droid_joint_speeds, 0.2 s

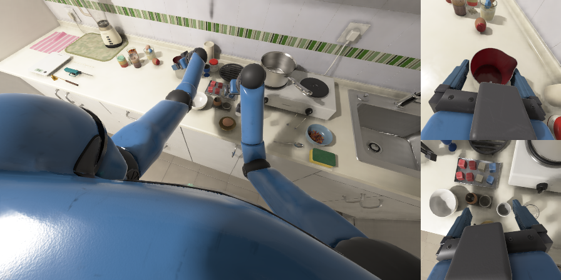R joints -31 35 107 -6 -108 7, 597 68 157, 53 20 -82, 34 -94 0, 94. L joints 7 57 37 -50 -66 67, 797 465 81, 35 75 -56, 90 -43 0, 94. Torso joints 626. Camera 90 21 632, 43 15 -89, 33 -94 0

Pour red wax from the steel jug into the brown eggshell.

[0.00, 0.00, 0.00, 0.00, 0.00, 0.00, 0.00, 0.00, 0.01, -0.02, -0.03, 0.00, 0.01, 0.00, 0.000]
